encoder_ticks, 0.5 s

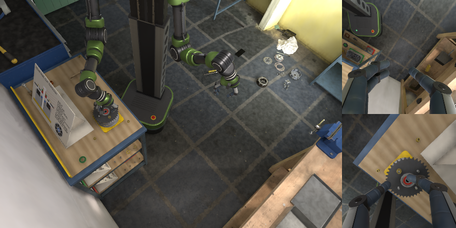R joints -19 21 77 38 -96 94, 545 10 1030, 2 -3 -100, 34 -94 3, 52, tips 0 -25 145, 12 24 147, -12 64 146. L joints 53 8 125 -22 -97 -155, 308 584 1199, 0 0 -100, 4 100 0, 40, tips 0 29 145, 12 -28 147, -12 -28 146. Torso joints 845. Base. Camera 1005 461 2176, -44 -9 -89, -33 94 7
1828,2282,2924,2485,954,3115,52,0,-25,145,12,24,147,-12,64,146,2648,2136,3467,1802,941,289,40,0,29,145,12,-28,147,-12,-28,146,845,0,0,2048

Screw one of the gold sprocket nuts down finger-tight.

1722,2288,2932,2491,995,3197,42,0,-26,146,12,24,147,-12,40,146,2648,2136,3467,1801,940,289,40,0,29,145,12,-28,147,-12,-28,146,845,0,0,2048
